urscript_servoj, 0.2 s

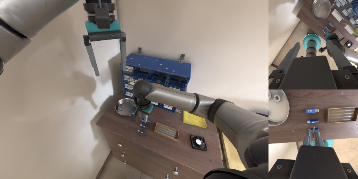R joints 38 45 -53 118 52 -105 111, 340 -180 119, 5 -11 -99, -80 -59 3, 12. L joints 98 2 -66 76 92 -115 76, 396 -65 410, 0 0 -100, 0 -100 0, 80. Torso joints 330. Camera 88 -30 587, 69 -27 -67, -36 -93 0
servoj([0.6609, 0.7874, -0.9294, 2.0679, 0.9018, -1.8349, 1.9286]) # right
rq_move(217) # right
servoj([1.7056, 0.0350, -1.1559, 1.3195, 1.6023, -2.0096, 1.3195]) # left
rq_move(0) # left
set_torso([0.330])

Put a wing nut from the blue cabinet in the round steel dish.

servoj([0.7798, 0.6073, -1.0532, 1.8365, 0.7807, -1.8551, 1.9488]) # right
rq_move(255) # right
servoj([1.7070, 0.0344, -1.1546, 1.3181, 1.6038, -2.0108, 1.3197]) # left
